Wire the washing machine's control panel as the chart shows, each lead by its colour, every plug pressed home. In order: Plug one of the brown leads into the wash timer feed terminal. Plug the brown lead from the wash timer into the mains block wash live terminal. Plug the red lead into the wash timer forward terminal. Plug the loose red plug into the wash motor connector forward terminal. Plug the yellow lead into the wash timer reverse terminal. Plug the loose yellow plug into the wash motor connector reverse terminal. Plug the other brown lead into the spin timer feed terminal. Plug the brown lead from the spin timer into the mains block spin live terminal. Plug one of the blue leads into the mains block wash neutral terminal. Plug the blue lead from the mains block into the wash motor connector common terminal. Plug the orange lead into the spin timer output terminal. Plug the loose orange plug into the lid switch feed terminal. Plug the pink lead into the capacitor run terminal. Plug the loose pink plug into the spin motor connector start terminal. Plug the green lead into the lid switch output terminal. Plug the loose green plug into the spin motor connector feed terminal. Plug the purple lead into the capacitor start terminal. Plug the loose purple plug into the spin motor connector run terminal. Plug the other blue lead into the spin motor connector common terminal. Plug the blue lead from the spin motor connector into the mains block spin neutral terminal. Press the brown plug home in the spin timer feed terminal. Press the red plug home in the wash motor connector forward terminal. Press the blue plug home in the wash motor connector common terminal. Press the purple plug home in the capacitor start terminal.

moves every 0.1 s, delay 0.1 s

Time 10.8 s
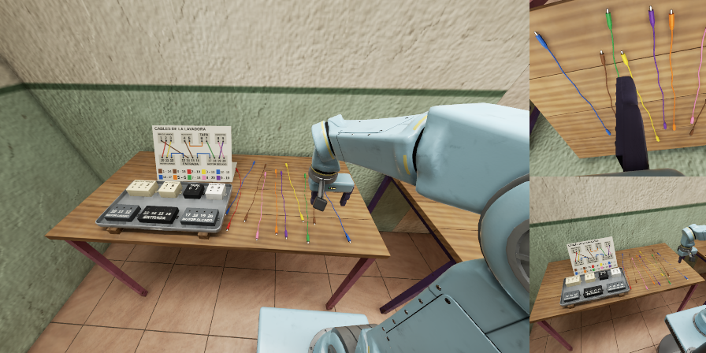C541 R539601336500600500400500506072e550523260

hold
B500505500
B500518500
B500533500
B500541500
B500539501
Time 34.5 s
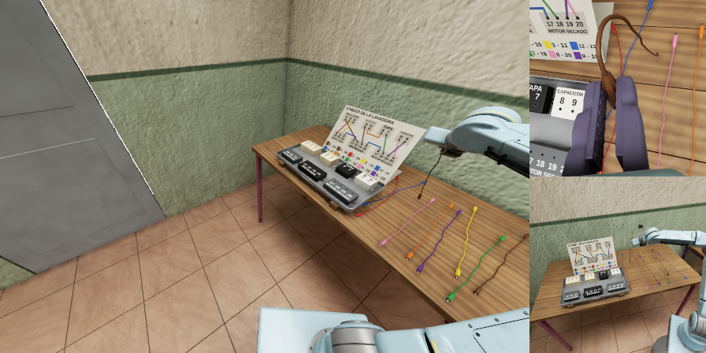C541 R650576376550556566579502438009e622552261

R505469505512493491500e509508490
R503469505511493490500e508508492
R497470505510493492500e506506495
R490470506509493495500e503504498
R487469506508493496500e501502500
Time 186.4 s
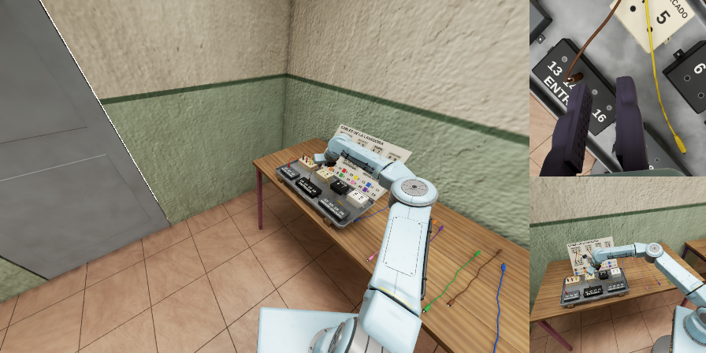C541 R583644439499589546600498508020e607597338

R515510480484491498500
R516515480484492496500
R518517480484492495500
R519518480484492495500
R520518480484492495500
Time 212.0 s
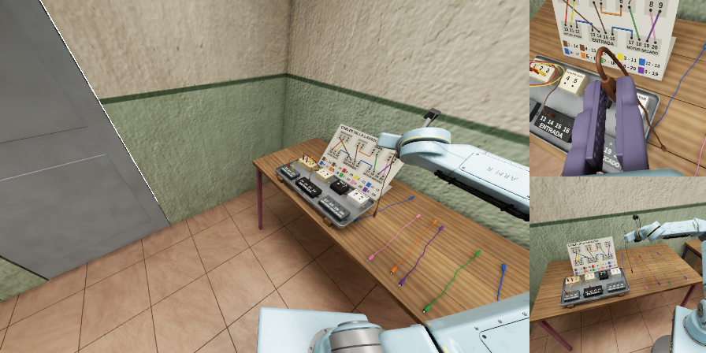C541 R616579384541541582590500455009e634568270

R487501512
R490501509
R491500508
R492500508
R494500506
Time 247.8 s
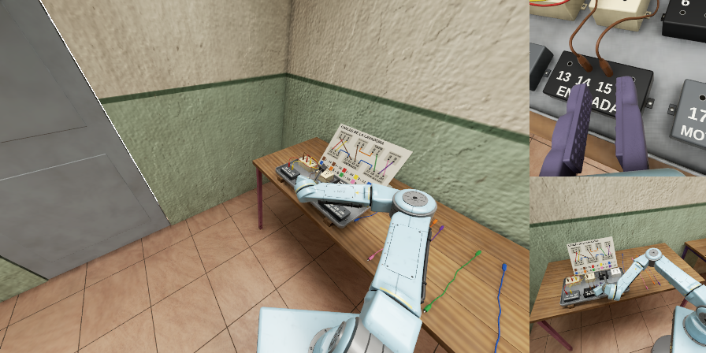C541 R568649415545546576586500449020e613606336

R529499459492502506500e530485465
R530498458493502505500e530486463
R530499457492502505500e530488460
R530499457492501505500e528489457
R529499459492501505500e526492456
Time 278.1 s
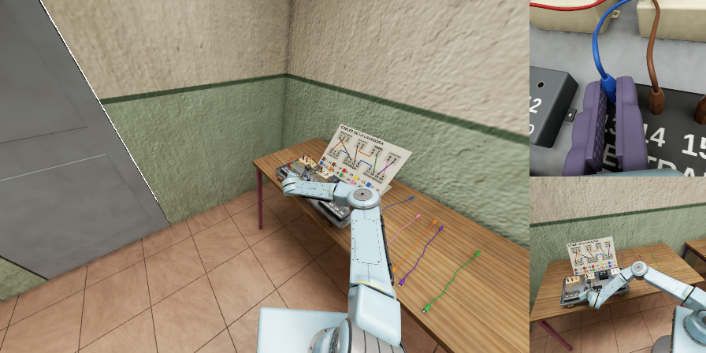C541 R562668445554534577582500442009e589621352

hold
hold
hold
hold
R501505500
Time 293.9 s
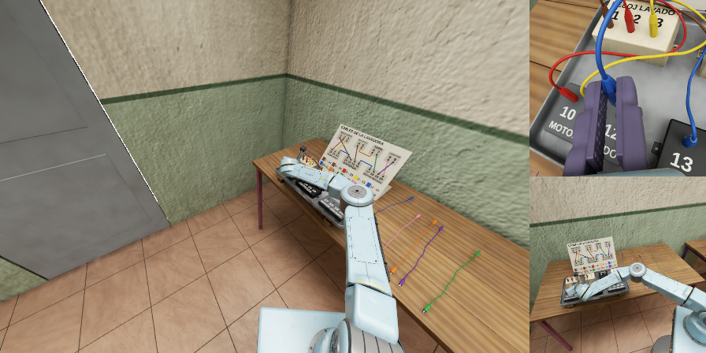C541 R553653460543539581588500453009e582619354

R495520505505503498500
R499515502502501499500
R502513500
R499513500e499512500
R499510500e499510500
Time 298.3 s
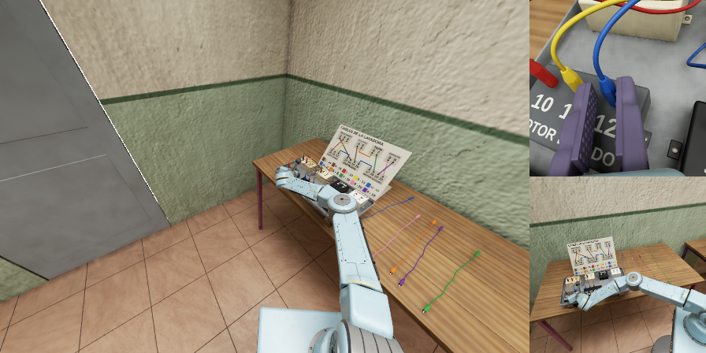C541 R552669461548533582586500450016e575632356

R494495488
R492490485
R489485482
R489483482
R493489489
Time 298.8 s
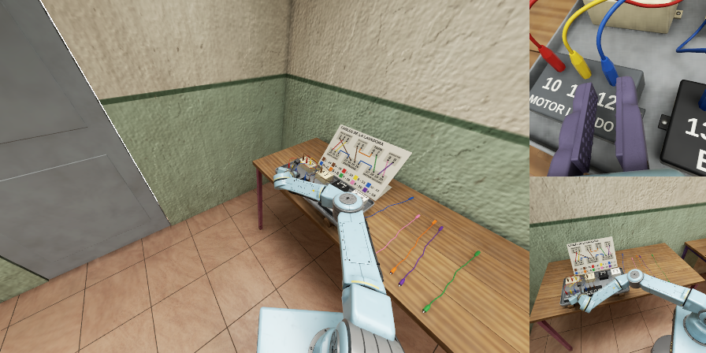C541 R548665454547533582587500450016e579630355

hold
R499500500
hold
R500498499499500500504
R501491496497500502500
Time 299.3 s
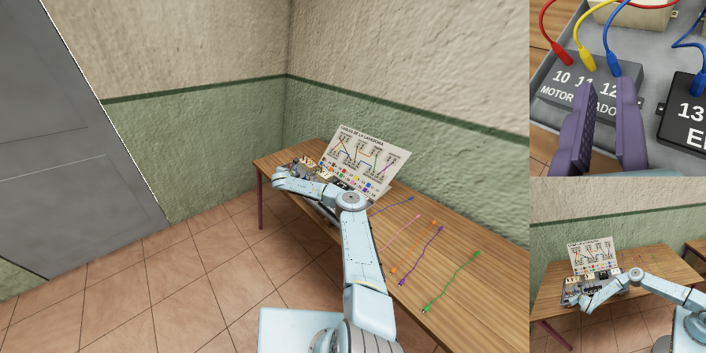C541 R546662451548533582586500450016e580628355

R502481490494501504500
R504470482491503506500
R507466476488503507500e517475493
R516474468488503508500e527478488
R526489462489504508500e536483483
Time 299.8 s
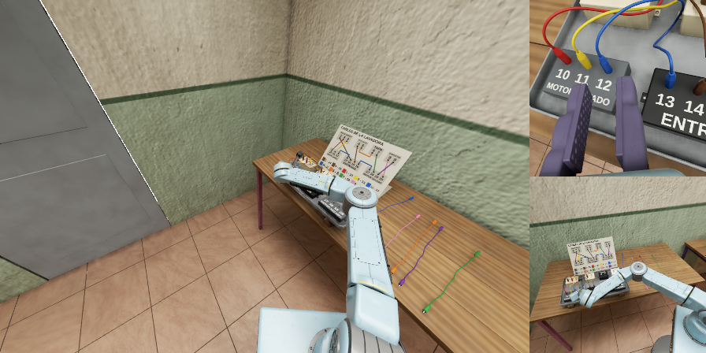C541 R548650444546547575585500447020e586618353

R531496460490505507500e538486480
R532499459491505507500e538487478
R532499458491505507500e537485476
R532497458490505507500e535483474
R531498459490504507500e533484472
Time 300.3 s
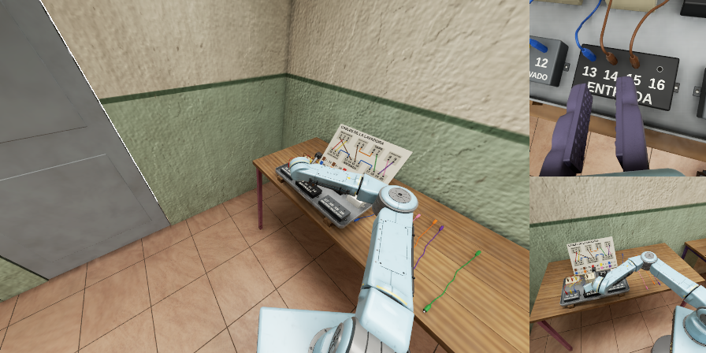C541 R563646423544565562581502441020e606610342

R531497460491504507500e532484470
R531497458491505507500e531484468
R530497457490505507500e529485466
R531499457490505507500e529488464
R531501458490505508500e529492463
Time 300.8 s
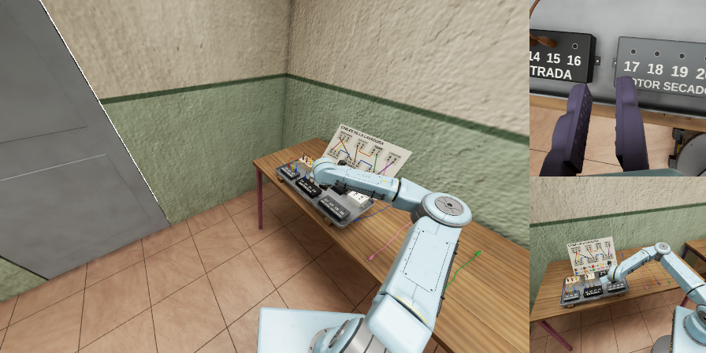C541 R580644400539580546576501435020e623601325

R530504460489504511500e528498462
R529509461487504513500e526504462
R529511462487504513500e525508462
R529511461487504514500e524510461
R529511461487504514500e521510460
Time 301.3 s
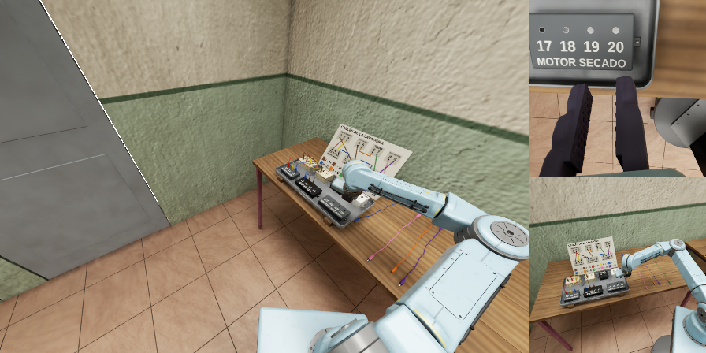C541 R596647378524593526571501430020e638601305

R529511461487504514500e518509460
R529510461487504514500e516509461
R530510462487504513500e514508463
R530511462487504513500e511508464
R529512463488504513500e509508466
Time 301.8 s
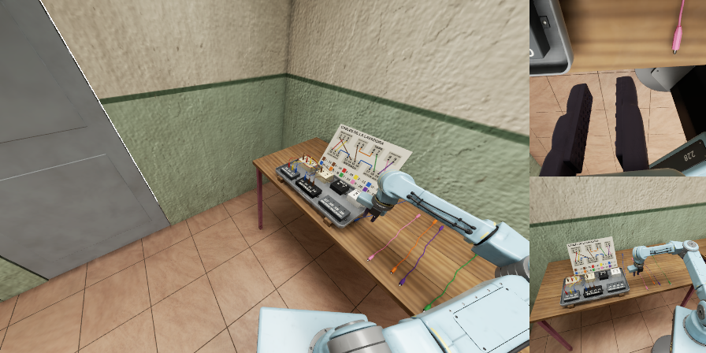C541 R611653357500600502566501425020e648606283

R530517466489504513500e508513469
R531522471491504511500e507518473
R531527473492503510500e505521477
R532527473492503510500e504520478
R532527473492503510500e503519481
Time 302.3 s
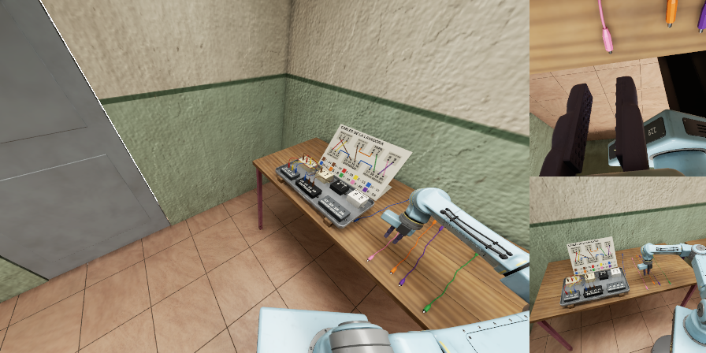C541 R628663340478596484560501420020e652614267

R529527475493503509500e502517484
R518526483496502505500e501517490
R509522491498501502500e501517494
R503516496e500514497
R502511498e500510498
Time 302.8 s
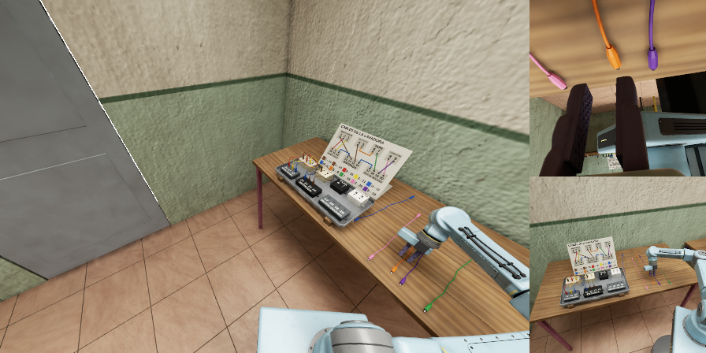C541 R640676329465590476557500418020e653624260

R501507499
hold
hold
hold
R495503498500500500497
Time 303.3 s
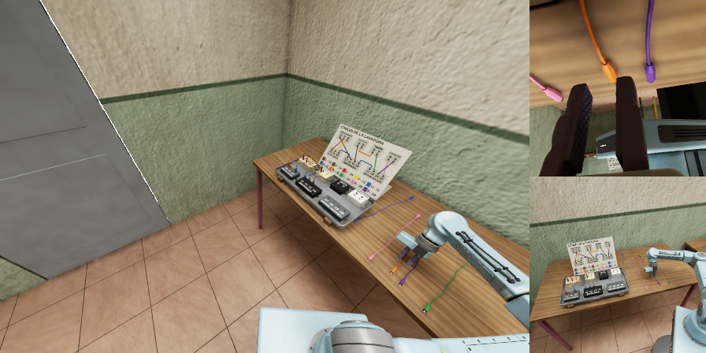C541 R640679328465590476557500418020e653627259

R490505496
R485508493
R483510492e499511492
R485511494
R491511497
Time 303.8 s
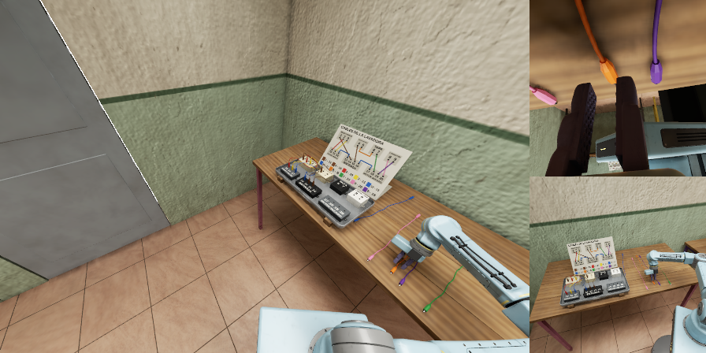C541 R634684326465590476557500418017e653631257

R497510498
R500507499
R500506500
R500505500
hold
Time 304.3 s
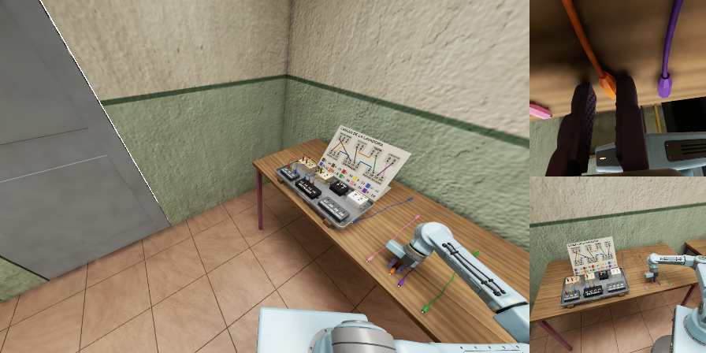C541 R632690325465590476557500418017e653636256

hold
hold
R499500500500500500483
hold
hold
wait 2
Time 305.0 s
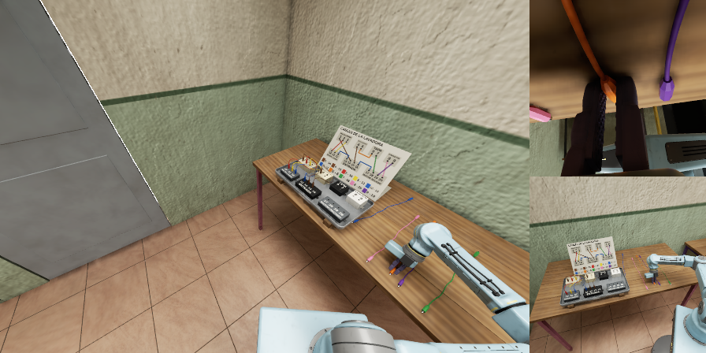C541 R632690325465590476557500418009e653636256

hold
hold
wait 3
R501494501
R502488501
R502480501e502485500
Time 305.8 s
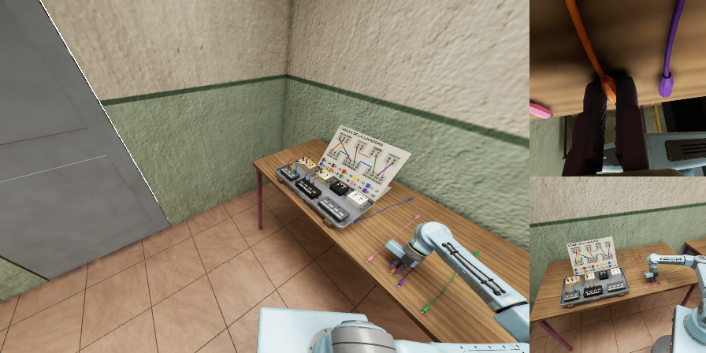C541 R632688325465590476557500418009e653635256

R503475502501500499500e502482500
R509470507504499494500e501479500
R515467512507499490500e500477499
R519469514509499487500e499481498
R520469515511499486500e499484497
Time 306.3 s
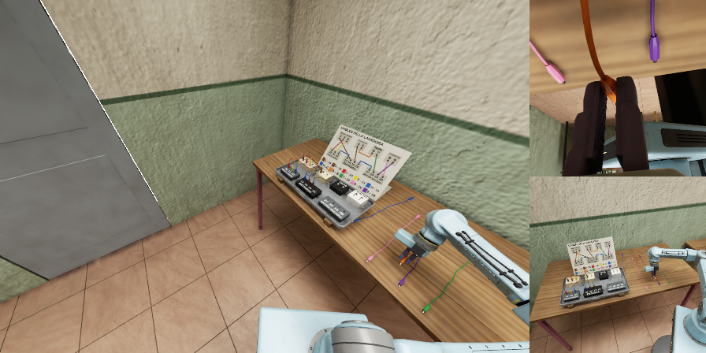C541 R637672329475595483558500418009e653623256

R521466515511498486500e499485498
R523464517511498485500e499485499
R523467517511499485500e499489500
R522466517511499485500e499491500
R521466516511498485500e499492501
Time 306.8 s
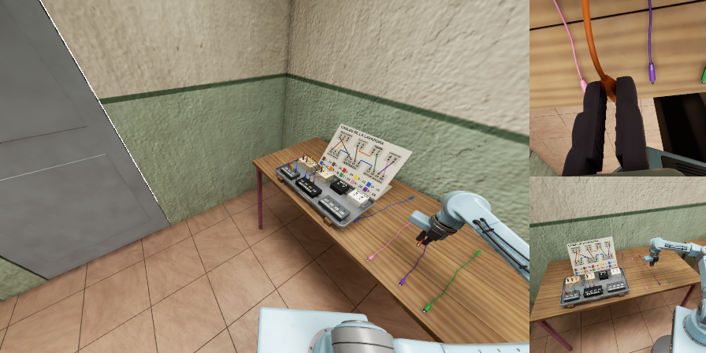C541 R649653337502600503560501420009e653614255

R521468516511498485500e500496502
R521466516511499485500e500498502
R521467514511498485500e500500503
R517464512511496486500e500502500
R511461509512493488500e500503499
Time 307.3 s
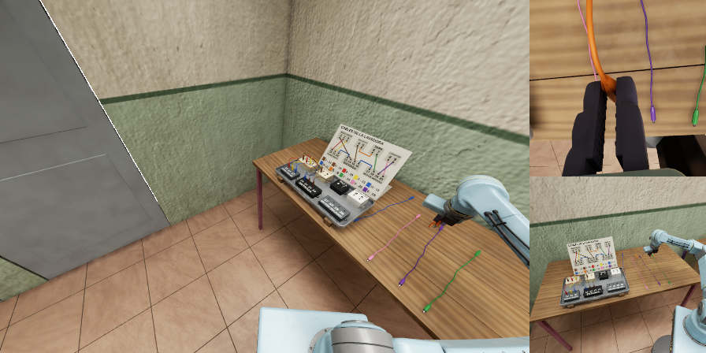C541 R660634346528593524563500423009e652612256

R508461507512492488500e501507498
R508460507512492488500e501507500
R509460507512492489500e501508502
R509461507511492489500e501510504
R508459507511492488500e501507503
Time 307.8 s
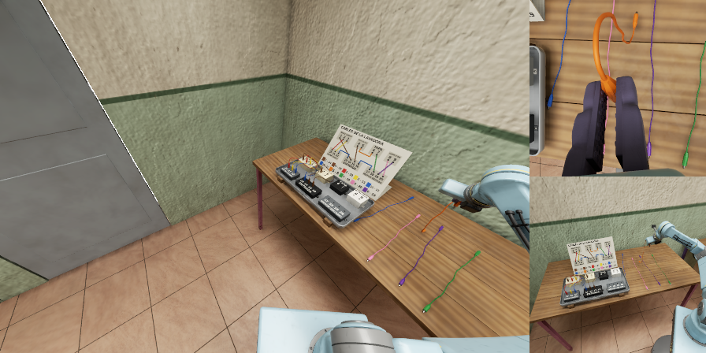C541 R665612350541577548574502433009e653616256

R507460507512492489500e500498497
R502464504511492491500e498488488
R497468501509493493500e497484484
R493470500509493494500e497484484
R492470499509493494500e497486484
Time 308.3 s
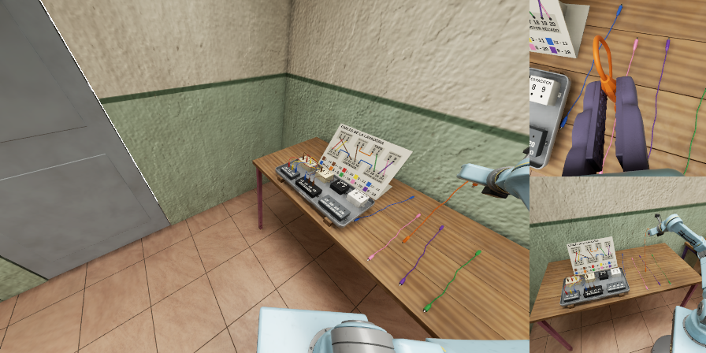C541 R666591352545558568583500444009e652611253

R492472498508493495500e497489486
R492473498508493495500e497490488
R493477499507494496500e498491490
R495485500505496497500e498494493
R495493503e498494496
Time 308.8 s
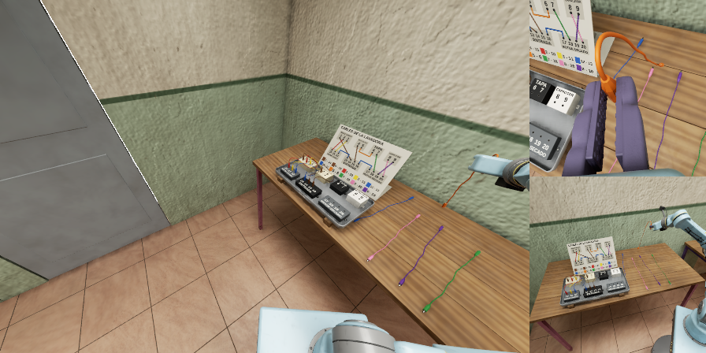C541 R662579351541544580589500455009e650606246

R494498504e497491497
R492500506e496486496
R489502508e497488500
R483501512500499500500
R477502517
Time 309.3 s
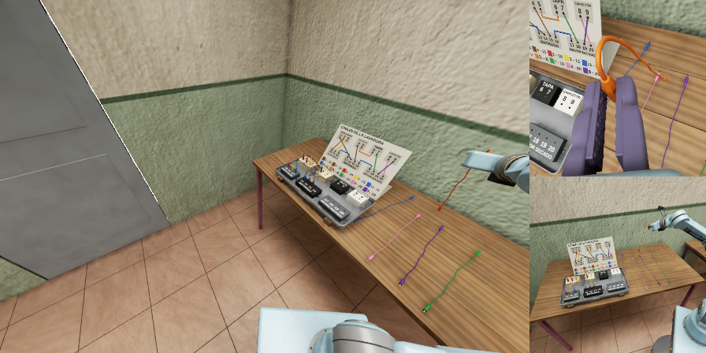C541 R658577355540543581590500455009e649599245

R471501521e498486518
R466501525e497483523
R463501528e495480527
R460501530e493479531
R459501531e491478534
